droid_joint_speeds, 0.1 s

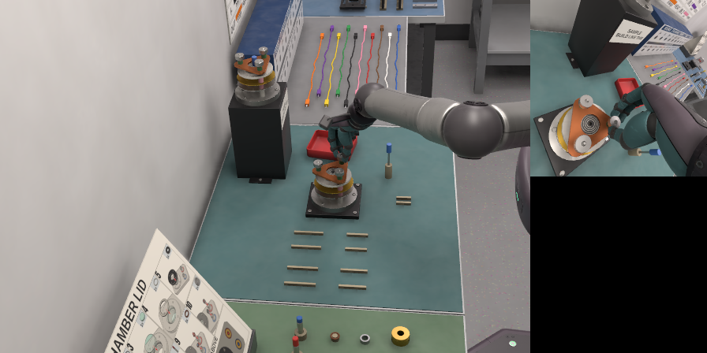R joints -51 69 -77 108 74 34 -1, 554 -87 125, 0 0 -100, 62 -79 0, 13, tips 16 32 124, 23 61 126, 7 59 125, -10 43 56, -22 42 51. Torso joints 753. Base. Camera 308 1378 1180, 23 -77 -60, -97 -23 -8

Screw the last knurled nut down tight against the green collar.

[0.00, 0.00, 0.00, 0.00, 0.00, 0.00, 0.00, 0.87, -0.011, -0.076, 0.020, 0.005, 0.056, 0.015, 0.005, 0.046, 0.015, 0.000, 0.000, 0.000, 0.000, 0.000, 0.000, 0.000, 0.000, 0.000, 0.00]
